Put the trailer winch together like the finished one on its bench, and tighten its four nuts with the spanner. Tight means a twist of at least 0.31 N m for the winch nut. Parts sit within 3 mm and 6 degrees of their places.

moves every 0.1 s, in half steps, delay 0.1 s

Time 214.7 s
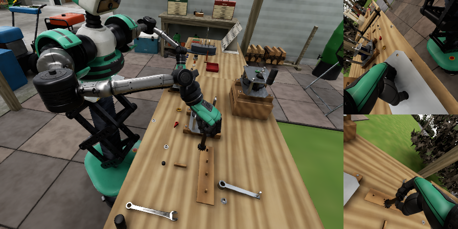C538 R530608358500600500594500465007t516535624i524557625m507558625r490543556l478541551e424564346 L515645508514598514514484598018t516478624i515434624m506455563r490457556l478459551e459570582

L498498498495502503500t500499500i500501500
L498498498495502503500i501503499
L498496498495500503500t499498499i500502499
L496496497497500506500
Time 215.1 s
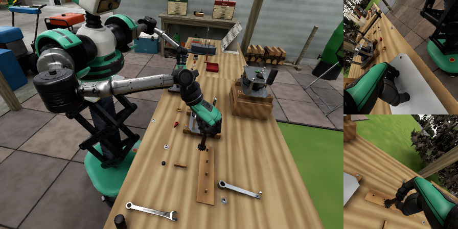C538 R531608358500600500594500465007t516535624i524557625m507558625r490543556l478541551e424564346 L515646508511599512515487598026t516483625i515429625m506455563r490457556l478459551e460571581

L498498498497502506500t499498499i500501500m500501504r500501502l500501502
L498498498495502503500i500499500m500501506r500502506l500501503
L498498498495502503500t499498500i500497501m500500506r500501504
Li501499500m500500506r500503504l501501505
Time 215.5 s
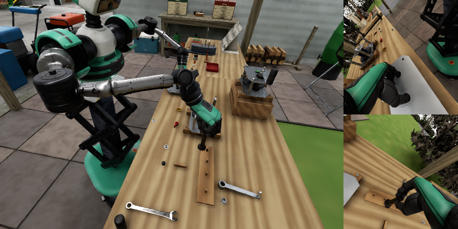C538 R531608358500600500594500465007t516535624i524557625m507558625r490543556l478541551e424564346 L515646507508599509517489598030t515485624i515424625m506456566r490458558l478459553e461571581

L498500498497500504500t500498500i501497500m500500505r500502504
L498502498497500504500t500498500m500500504l501501504
L496502497495502505500t500499500i500497500r500500502l500500502
L496502497t500499500i500499500r500500502
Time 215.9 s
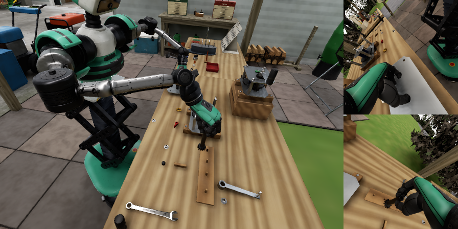C538 R530608358500600500594500465007t516535624i524557625m507558625r490543556l478541551e424564346 L514646507506600507517492598033t515487624i515420625m506456573r490461564l479461558e461571581

L498502498497502504500t501500500i499498500r500499501l500500501
L498502498497500504500i500499500r500499501
L498502498497500504500i500499500
Lt500498500
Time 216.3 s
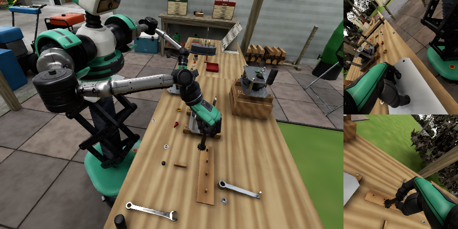C538 R530608358500600500594500465007t516535624i524557625m507558625r490543556l478541551e424564346 L514646506504600505518495598036t515489624i515419625m506456574r490460565l479461560e462571580

Li500498500
L498500500
Lt500497500i500497500
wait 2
Li500496501
L500498500
L500496500i500496500
L500492500
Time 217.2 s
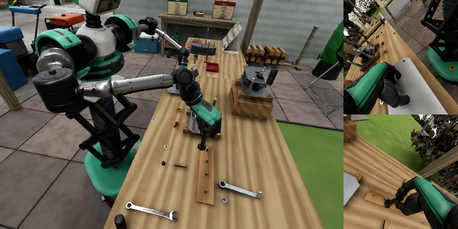C538 R530608358500600500594500465007t516535624i524557625m507558625r490543556l478541551e424564346 L514646507503600504518496598037t515488624i515418626m506456574r490460566l479461560e462571580

L498490500t501500500i500496499
L498488500
L500486500t501501500i500497500
L500486500t500502500
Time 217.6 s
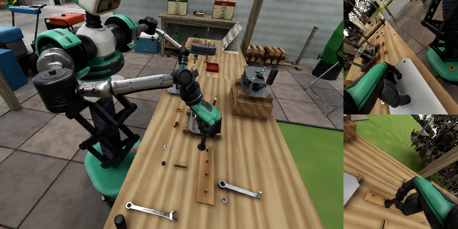C538 R530608358500600500594500465007t516535624i524557625m507558625r490543556l478541551e424564346 L514645507503600504519496598038t516488624i515415625m506456574r490460566l479461560e461571581

L500486500i499500500
L500488500t499501500i500502500
L500488500i500503500
L500488500
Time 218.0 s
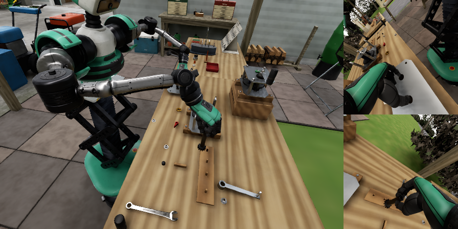C538 R530608358500600500594500465007t516535624i524557625m507558625r490543556l478541551e424564346 L514642506503600504518496598040t515490624i515415625m506456574r490460566l479461560e461570581

hold
hold
hold
hold
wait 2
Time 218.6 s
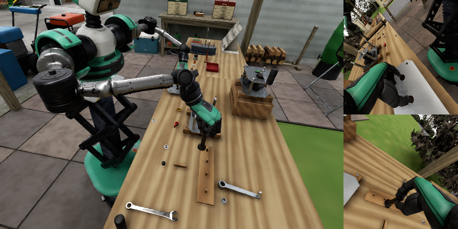C538 R530608358500600500594500465007t516535624i524557625m507558625r490543556l478541551e424564346 L514641506503600504518496598039t515490624i515416625m506456574r490460566l479461560e461570581

hold
L502500500
L508500499500498500500t500501500i500499500
L519498497500496502500
L527498495498494502500t500503500i500497500
L536498492498492500500
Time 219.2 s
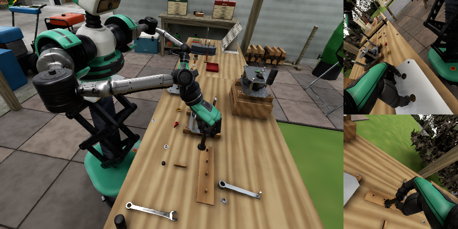C538 R530608358500600500594500465007t516535624i524557625m507558625r490543556l478541551e424564346 L517641506502600504517496599040t515491624i515415625m506456574r490460566l479461560e462571580

L544496492498490500500t500503500i500497500
L552494493498490502500t500503500i500498500
L554494492498490502500t500503500i500497500
L554496492498488500500t500503500i500497500
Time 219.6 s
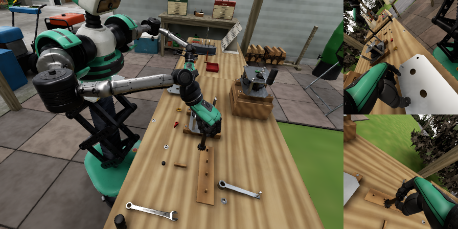C538 R530608358500600500594500465007t516535624i524557625m507558625r490543556l478541551e424564346 L528640504500600502509498600046t515495624i515412625m506456574r490460566l479461560e469571576

L550496491498488500500t500503500i500497500
L542496493498492500500e526496482
L532496494498494500500
L523496498t500501500
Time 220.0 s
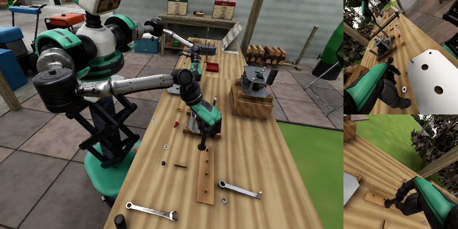C538 R530608358500600500594500465007t516535624i524557625m507558625r490543556l478541551e424564346 L536639503500600501503499600050t515497625i515409625m506456574r490460566l479461560e474571573

L513498498500496500500
hold
hold
hold
hold
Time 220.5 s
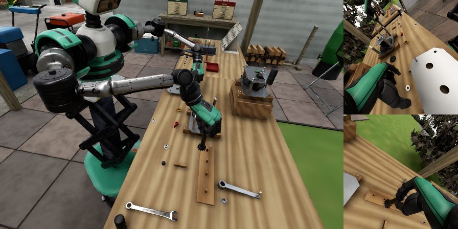C538 R530608358500600500594500465007t516535624i524557625m507558625r490543556l478541551e424564346 L538639502500600501501499600050t515498625i515409625m506456574r490460566l479461560e475571572

L500500500t500502500i500497500
Lt500506500i500493500
Lt500511499i500489499
Lt500511498i500490498
Lt500508499
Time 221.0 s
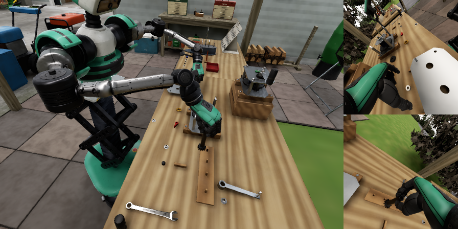C538 R530608358500600500594500465007t516535624i524557625m507558625r490543556l478541551e424564346 L538639502500600501501499600064t515506624i515399625m506456574r490460566l479461560e476571572

hold
Li501499500
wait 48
Lt500492502i499507502
L500502502t500487502i499513502
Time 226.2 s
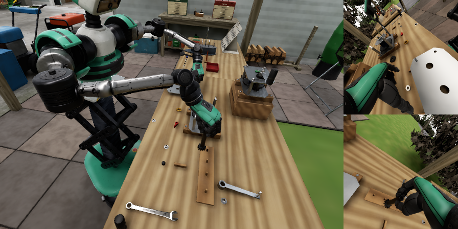C538 R530608358500600500594500465007t516535624i524557625m507558625r490543556l478541551e424564346 L538639502500600501501499600072t515512623i516395624m506456574r490460566l479461560e476571572

L500504502t501485500i500515498
L500508502t500489496i500511495
L500510500t500491490i500509488
L500512500t501489484i501511485
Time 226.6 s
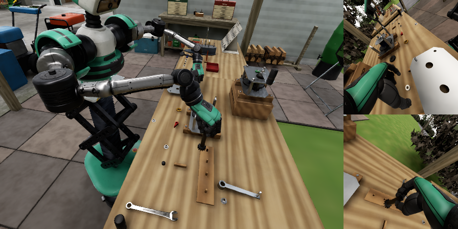C538 R530608358500600500594500465007t516535624i524557625m507558625r490543556l478541551e424564346 L539640503500600501501499600045t515494622i515413622m506456574r490460566l479461560e476571571

L502514502t501491486i502510488
L502516502t501489491i502510494
L502516502t500491497i500505499
L500518502t500495499i500503499l500500499
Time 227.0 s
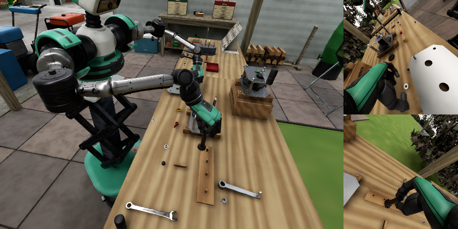C538 R530608358500600500594500465007t516535624i524557625m507558625r490543556l478541551e424564346 L539644503500600501501499600024t517481607i517427608m506456574r490460566l479461560e476572571

L500518502t500501500i500502500l501500500
L500518500t500499500i500503500l501500500
L500518500l500500501
L500518500t500496500
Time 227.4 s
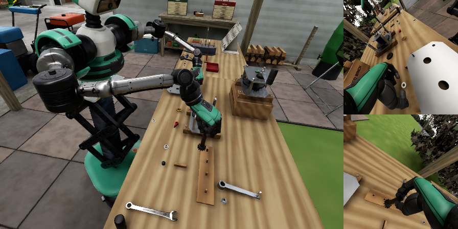C538 R530608358500600500594500465007t516535624i524557625m507558625r490543556l478541551e424564346 L539647503500600501501499600021t517479606i517430608m506456574r490460566l479461559e477573570

L500516500t501497499i501504499l500500499
L498512500t501492498i502509497m500500497r500500497l500500497
L498510500t501500500i500501500m500500501r500500501l500500499
L500508500t500501501i499496501m500500501r500500501l500500501
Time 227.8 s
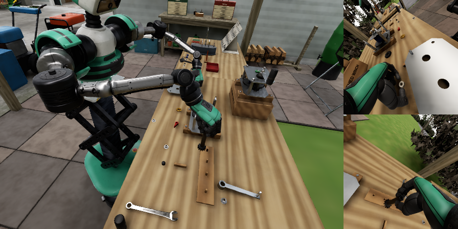C538 R530608358500600500594500465007t516535624i524557625m507558625r490543556l478541551e424564346 L539651503500600501501499600010t517472605i518437606m506456572r490460564l479461558e478574570

L500506500
hold
hold
hold
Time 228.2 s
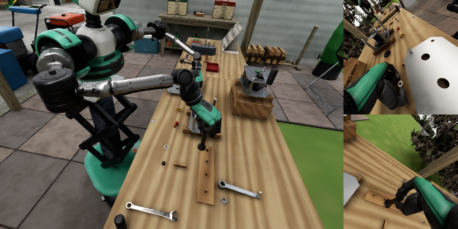C538 R530608358500600500594500465007t516535624i524557625m507558625r490543556l478541551e424564346 L539652503500600501501499600016t517474606i517431607m506456574r490460566l479461559e478574569

L500500500
L500502500
hold
L500502502
hold
L498502500
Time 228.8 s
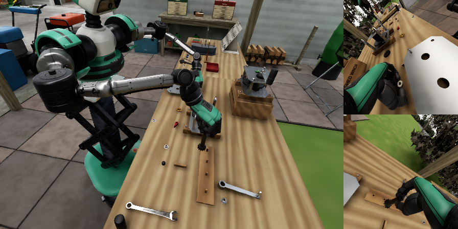C538 R530608358500600500594500465007t516535624i524557625m507558625r490543556l478541551e424564346 L539652503500600501501499600016t517474606i517431607m506456574r490460566l479461559e478574569

L498502500
L500504500
hold
Li500500501
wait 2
Lt500495500i500504501
hold
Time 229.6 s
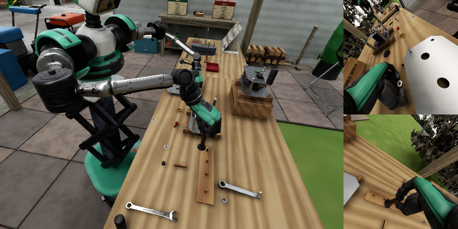C538 R530608358500600500594500465007t516535624i524557625m507558625r490543556l478541551e424564346 L539653503500600501501499600015t517474606i517432607m506456574r490460566l479461559e478574569

L500502502i500504501
Li500505500
Lt500499500
Lt500498500i500505500
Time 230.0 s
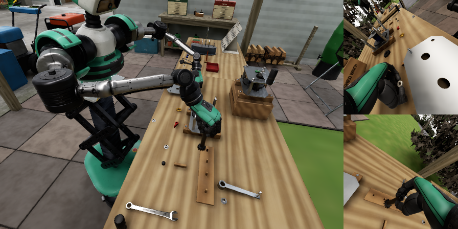C538 R530608358500600500594500465007t516535624i524557625m507558625r490543556l478541551e424564346 L539653503500600501501499600008t517469606i518438607m506456574r490460566l479461559e478574569

Lt500499500i500500501
Lt500500499i500501499r500500499l500500499
Lt501497498i501503498m500500497r500500497l500500497
Ll501500497
Lt501496499i501504499m500500497r500500497
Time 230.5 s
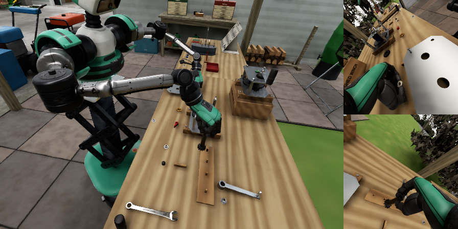C538 R530608358500600500594500465007t516535624i524557625m507558625r490543556l478541551e424564346 L539653503500600501501499600006t517469606i518439607m506456573r490460565l479461558e478574569

Lt500497499m500500497r500500497l501499498
Li500505499m500500497l500500498
Lm500500497r500500497l500500498
Lm500500497l500500498
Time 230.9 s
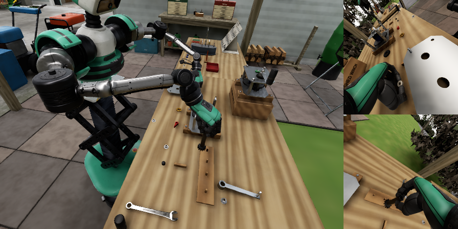C538 R530608358500600500594500465007t516535624i524557625m507558625r490543556l478541551e424564346 L539653503500600501501499600005t518468606i518439607m506456569r490460561l479460555e478574569

L500500500m500500497r500499497l500499498
L500496500
L500492500m500500497r500499498l500499498
L500488500
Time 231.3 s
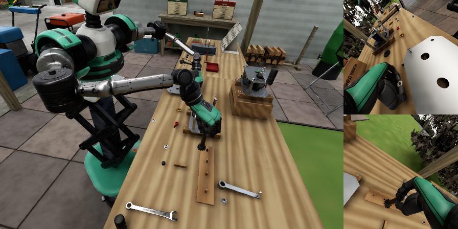C538 R530608358500600500594500465007t516535624i524557625m507558625r490543556l478541551e424564346 L539652503500600501501499600005t518468606i518439608m506456565r490459558l479459553e478574569

L500484500
L498480500m500499499r499499499l500499499
L498480500
L500480500
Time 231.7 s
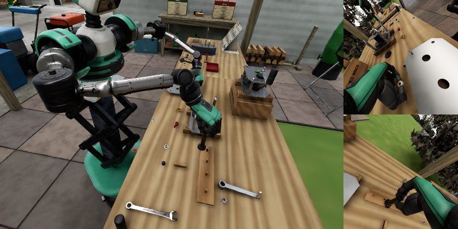C538 R530608358500600500594500465007t516535624i524557625m507558625r490543556l478541551e424564346 L539650503500600501501499600005t518468606i518439608m506456563r490459557l478459551e477574570

L500484500
L500490500
hold
hold
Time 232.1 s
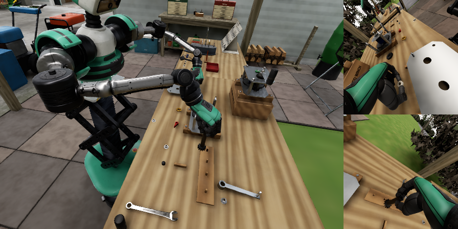C538 R530608358500600500594500465007t516535624i524557625m507558625r490543556l478541551e424564346 L539647503500600501501499600006t518468606i518439608m506455563r490458556l478458551e477573570

hold
L500492500
L500484500
L499470496
L500458490500498500500
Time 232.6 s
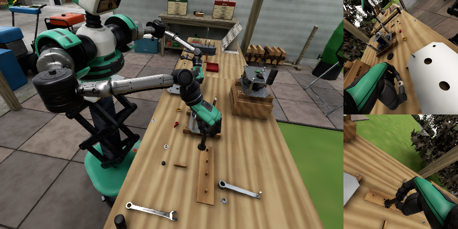C538 R530608358500600500594500465007t516535624i524557625m507558625r490543556l478541551e424564346 L539645503500600501501499600006t518468606i518439608m506455563r490458556l478458551e477573571

L502448476500496500500
L503442462500492500500
L502444445500488500500
L504442434500486500500
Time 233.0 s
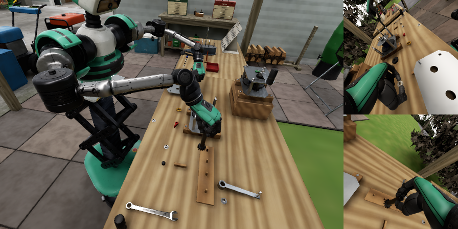C538 R530608358500600500594500465007t516535624i524557625m507558625r490543556l478541551e424564346 L539635498500600501498499600006t518468606i518439608m506455563r490458556l478458551e477571571

L505444428500486500500
L506444426500486500500e529482473
L505446428500486500500
L505446428500486500500
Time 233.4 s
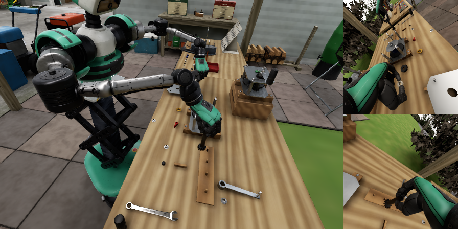C538 R530608358500600500594500465007t516535624i524557625m507558625r490543556l478541551e424564346 L541624484500600501488499599006t518468606i518439608m506455563r490458556l478458551e482569566

Rt501512497m500497499 L504448425498486500500
L504450423498486500500
L502464421500486500500
Rt503513496 L501476417500488498500e534478447
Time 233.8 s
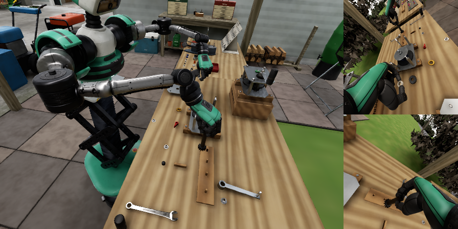C538 R530608358500600500594500465007t515535624i524557625m507558625r490543556l478541551e424564346 L542612467499600501477499597006t518468606i518439608m506455563r490458556l478458551e490564556

L500488413500492498500
L498494410498492498500
L494502409498492500500
L496500410500492500500e527486432
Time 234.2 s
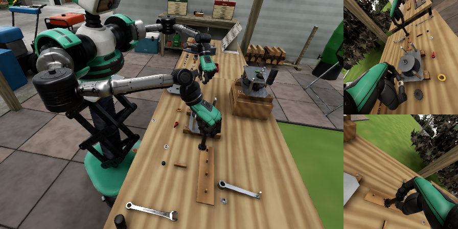C538 R530608358500600500594500465007t515535624i524557625m507558625r490543556l478541551e424564346 L542610448500600501470499596006t518468606i518439608m506455563r490458556l478458551e497562544

L496498410500492500500
L499498408498492498500
L496502410498494498500
L498500410500494498500e513490419
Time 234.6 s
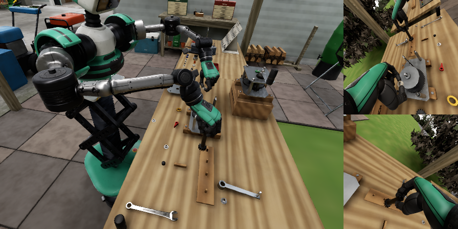C538 R530608358500600500594500465007t515535624i524557625m507558625r490543556l478541551e424564346 L541610432499600501466499594006t518468606i518439608m506455563r490458556l478458551e500560532

L497500414500492500500t499497499i501505497r500499499
L497500418498492500500
L497500430498494498500
L496498444498496498500
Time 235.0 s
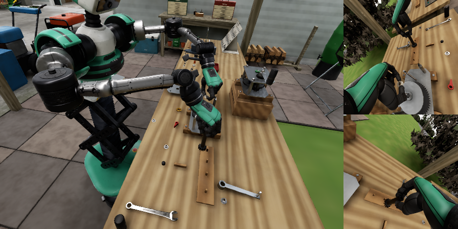C538 R530608358500600500594500465007t515535624i524557625m507558625r490543556l478541551e424564346 L541611412499600501461499592006t517468606i518439607m506455563r490457556l478458551e502559512

L499498463
L500498478500498500500
L500498490500498500500
hold
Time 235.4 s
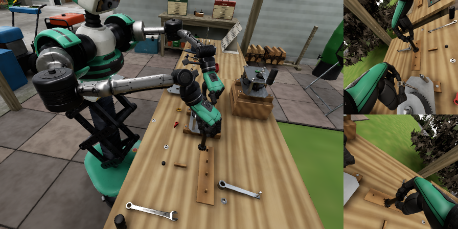C538 R530608358500600500594500465007t515535624i524557625m507558625r490543556l478541551e424564346 L541611405499600501459499591006t517468606i518439607m506455563r490457556l478458551e502559506

hold
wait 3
L498500500
L496500499
L496502499
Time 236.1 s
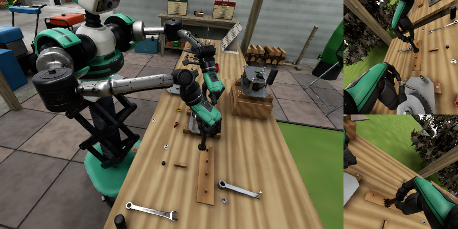C538 R530608358500600500594500465007t515535624i524557625m507558625r490543556l478541551e424564346 L541611405500600501459499591006t517468606i518439607m506455563r490457556l478458551e502559506

L498504500e500494498
Rt504513495m499496498 L500508500
L500508500
L500506500
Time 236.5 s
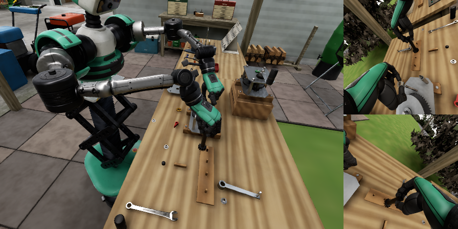C538 R530609358500600500594500465007t515535624i524557625m507558625r490543556l478541551e424564346 L540612404500600501459499591006t517468606i518439607m506455563r490457556l478458551e502559506

L498508500
L498510500
L500510500
L500510500
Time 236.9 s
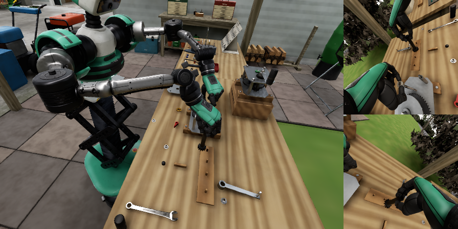C538 R530608358500600500594500465007t516535624i524557625m506558624r490543556l478541551e424564346 L540613404500600501459499591006t517468606i518439607m506455563r490457556l478458551e502559506

L500510500
L498508500
L498508502
L498508502
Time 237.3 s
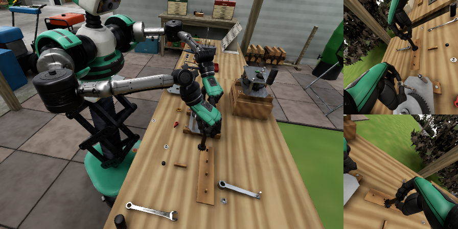C538 R530608358500600500594500465007t516535624i524557625m506558624r490543556l478541551e424564346 L540616404500600501459499591006t517468606i518439607m506455563r490457556l478458551e502560506

L498510502
L500508500
L500508500
L500508500
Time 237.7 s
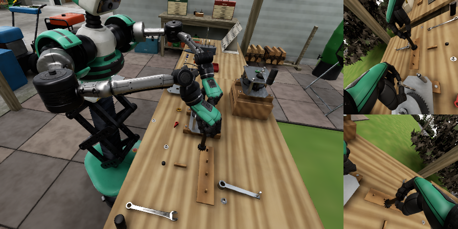C538 R530608358500600500594500465007t516535624i524557625m506558624r490543556l478541551e424564346 L540617404500600501459499591006t517468606i518439607m506455563r490457556l478458551e502561506

L498510500
L500508500
L500504502
Rt502513496
